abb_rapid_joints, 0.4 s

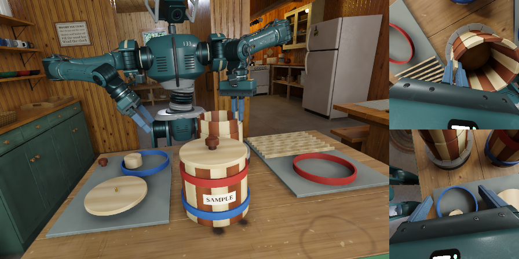R joints 86 53 -94 107 -72 58 137, 441 -119 171, 0 55 -84, 100 1 0, 110. L joints 103 39 -109 95 99 -79 15, 490 185 177, 0 1 -100, -62 -78 -1, 8. Torso joints 479. Base. Camera 1155 -17 372, -95 7 -32, 10 99 -8
T_ROB_R: MoveAbsJ [86.3,52.7,-94.2,107.0,-72.0,58.0,136.7], vmax, fine, tool0;
T_ROB_R: g_MoveTo 110.0;
T_ROB_L: MoveAbsJ [102.5,38.8,-108.9,95.0,98.5,-78.7,15.2], vmax, fine, tool0;
T_ROB_L: g_MoveTo 8.0;
Set_torso [478.5];
Set_base [0.0,0.0,0.0];

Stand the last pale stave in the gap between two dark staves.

T_ROB_L: MoveAbsJ [101.6,38.8,-109.1,94.9,97.8,-78.0,15.2], vmax, fine, tool0;
T_ROB_L: g_MoveTo 0.0;
Set_base [0.0,-0.2,0.0];
